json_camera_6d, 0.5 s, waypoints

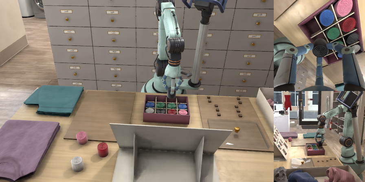R 191 -10 1361, 1 85 52, -91 22 -34, 41, tips 0 -27 147, 26 15 146, -25 14 146. Base. Camera 822, -1 -85 -52
{"arm": {"position": [0.191, -0.010, 1.361], "rotation": [0.404, 0.476, -0.781, -0.915, 0.215, -0.342], "gripper": 0.041, "thumb": [0.000, -0.027, 0.147], "index": [0.026, 0.015, 0.146], "middle": [-0.025, 0.014, 0.146]}, "base": [0.000, 0.000, 0.000]}

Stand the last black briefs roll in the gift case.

{"arm": {"position": [0.192, 0.014, 1.376], "rotation": [0.404, 0.474, -0.782, -0.915, 0.220, -0.340], "gripper": 0.027, "thumb": [0.000, -0.019, 0.144], "index": [0.015, 0.009, 0.142], "middle": [-0.015, 0.009, 0.142]}, "base": [0.000, 0.000, 0.000]}
